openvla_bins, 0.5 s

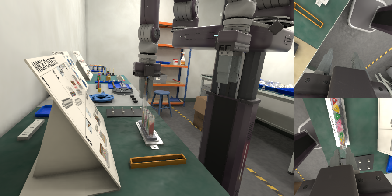R -7 -12 676, -7 97 24, -97 0 -26, 18. L 228 -56 496, -6 97 24, 76 -11 64, 50. Base. Camera 284, 6 -97 -24

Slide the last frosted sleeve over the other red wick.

127 129 127 128 128 128 40 128 128 128 128 128 128 136 128 128 128
